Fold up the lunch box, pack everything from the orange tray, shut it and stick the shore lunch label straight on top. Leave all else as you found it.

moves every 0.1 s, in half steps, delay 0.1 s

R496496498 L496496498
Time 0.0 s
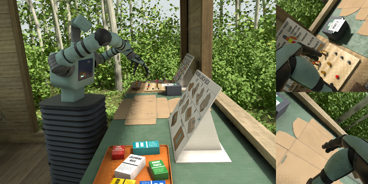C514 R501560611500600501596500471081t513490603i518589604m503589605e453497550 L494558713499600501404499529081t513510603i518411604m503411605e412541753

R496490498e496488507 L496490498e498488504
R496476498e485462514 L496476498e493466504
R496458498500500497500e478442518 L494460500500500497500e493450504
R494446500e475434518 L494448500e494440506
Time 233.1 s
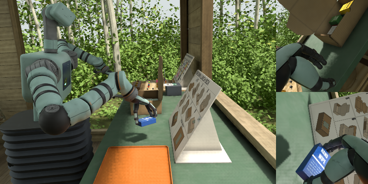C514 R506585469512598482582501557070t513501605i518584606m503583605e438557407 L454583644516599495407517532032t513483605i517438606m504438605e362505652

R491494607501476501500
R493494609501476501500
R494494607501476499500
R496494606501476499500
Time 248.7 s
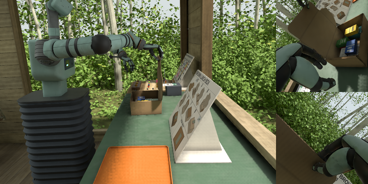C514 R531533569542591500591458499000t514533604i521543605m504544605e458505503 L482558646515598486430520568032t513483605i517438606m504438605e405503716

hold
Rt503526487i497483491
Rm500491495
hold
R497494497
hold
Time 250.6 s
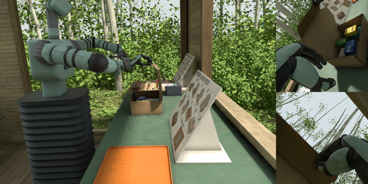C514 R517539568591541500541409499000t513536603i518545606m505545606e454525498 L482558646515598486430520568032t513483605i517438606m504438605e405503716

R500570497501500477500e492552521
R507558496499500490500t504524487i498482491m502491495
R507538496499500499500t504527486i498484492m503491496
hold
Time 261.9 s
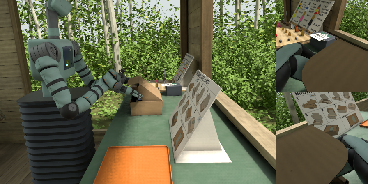C514 R498583556574556537545500411017t514526605i518557605m504553605e412580506 L501582615573557462453501412000t517466603i518454607m508454605e407583661

R490496498
R475496494i500497500e469514508
R462492489i500497500e450522511
R455488485i499496500e447520508
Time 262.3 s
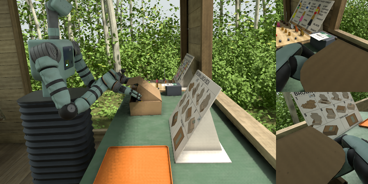C514 R495583555574556537545500411017t513525604i518556605m503554605e406583507 L501582615572557461452501412000t517466603i518454606m508455605e407582661

R461482476500500500500i500496500e449516507
R474474467e457512507
R483468459i500500501 Lt501468481m497510495
R487468457i500501500
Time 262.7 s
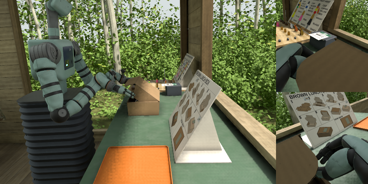C514 R488579549573556538545501411015t513525604i518552605m503554605e397585507 L501582615572557461452501412000t517466603i518455606m507455605e407582661

R491474467
hold
hold
hold
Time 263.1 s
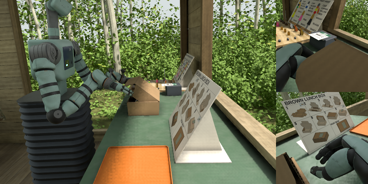C514 R486575543574556538545501411016t513525604i518553605m503554605e396585505 L501582615572557461452501412000t516466603i518455606m506455605e407582661

R511486495490490504500t500494500i500506500m500506500
R523476489483480508500t500488500i500512500m500511500
R530472485480476508500t500484500i500516500m500516500
R530472485480476508500e548472460
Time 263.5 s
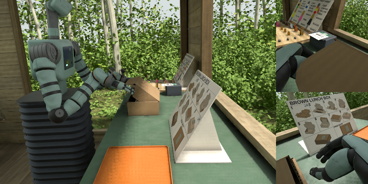C514 R489573542569561539552496414026t513520605i518559605m503559605e400584503 L501582615572557461452501412000t516466603i518455606m506456605e407582661

R531470487479474509500e551468460
R530470488480474511500e550466466
R526472489480474511500
R521472491480474508500
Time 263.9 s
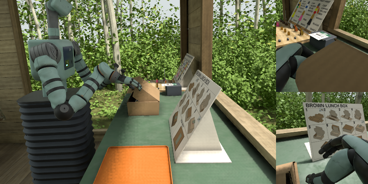C514 R496567539555573540570487429050t513508604i518570605m503571605e413575493 L501582615572557461452501412000t516466603i518455606m506456605e407583661

R516474493480476508500
R509478497480476508500
R503480509480474508500
R499482520479474509500
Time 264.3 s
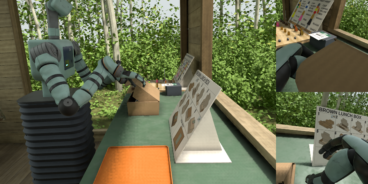C514 R499563537544582538581483444050t513508604i518570605m503571605e418570489 L501582615572557461452501412000t516466603i518455606m506456605e407583661

R496482531479476509500
R495482541480476511500e544472511
R494484549480474511500
R496486554479474509500
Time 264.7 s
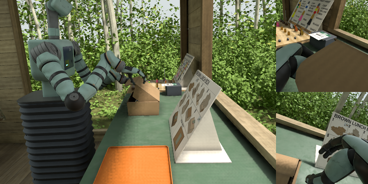C514 R499560543530590531591482464050t513508604i518570605m503571605e427564490 L501582615572557461452501412000t516466603i518455606m506456605e407582661

R494486558480474508500
R494486561481474509500
R496488562480476511500
R496490559481476509500
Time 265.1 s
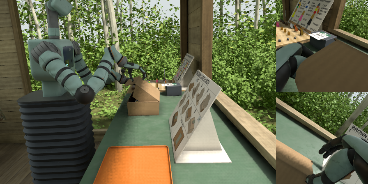C514 R498558555519596521598484485050t513508604i518570605m503571605e437559497 L501582615572557461452501412000t516466603i518455606m506456605e407582661

R496494551483478508500
R496498542484480507500
R496512537487482507500
R496528531489484505500 Lt501468480m498508496
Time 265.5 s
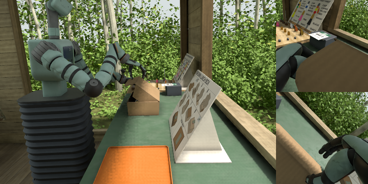C514 R497557566510599509599490504050t513508604i518570605m503571605e444554506 L501582615572557461452501412000t516466603i518455606m506456605e407582661

R499534525490488504500
R499532520493490504500
R500518511496494501500 Lm500509495
R498508504
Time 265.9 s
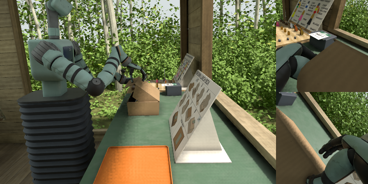C514 R497564572505600502599495515052t510506604i518570605m503571605e446554510 L501583615572557460451501413000t516466603i518455606m504456605e407582661

hold
Rt504504501
Rt505505501 Lt500474487i498522490m500506497
Rt506505501 Lt500491497i499508498m500502499
Rt506506500 Lt500501500i500499500m500499500
Rt507506500 Lt500501500i500499500m500498500
